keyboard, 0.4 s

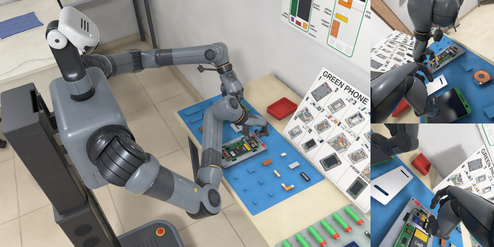R 178 943 878, 13 97 -20, 93 -5 36, 6, tips 17 30 108, 25 62 109, 6 43 74, -13 40 67. L 93 895 1042, 0 100 0, -51 0 86, 22, tips 17 -19 108, 26 -73 110, 6 -44 75, -13 -40 67. Base. Camera 981, -7 69 72, 99 11 0

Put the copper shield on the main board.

R> d8 r6 s31 q25 z2
